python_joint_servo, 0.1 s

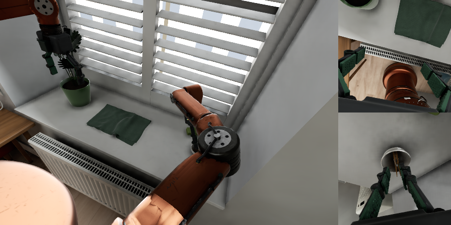R joints 125 57 -101 75 101 -102 -18, 800 -351 73, -23 -39 -89, 85 -53 1, 26. L joints 155 79 -106 85 -60 102 -145, 658 262 311, 0 0 -100, 0 -100 0, 134. Torso joints 24. Camera 248 -325 693, 73 21 -65, 38 -92 13
right.servo_j([2.177, 0.993, -1.764, 1.308, 1.766, -1.788, -0.310])
right.gripper.move(0.026)
left.servo_j([2.711, 1.383, -1.851, 1.486, -1.040, 1.785, -2.528])
left.gripper.move(0.134)
torso.move(0.024)

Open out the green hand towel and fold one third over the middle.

right.servo_j([2.227, 0.993, -1.727, 1.345, 1.855, -1.805, -0.102])
left.servo_j([2.630, 1.382, -1.859, 1.525, -1.064, 1.697, -2.524])
left.gripper.move(0.097)
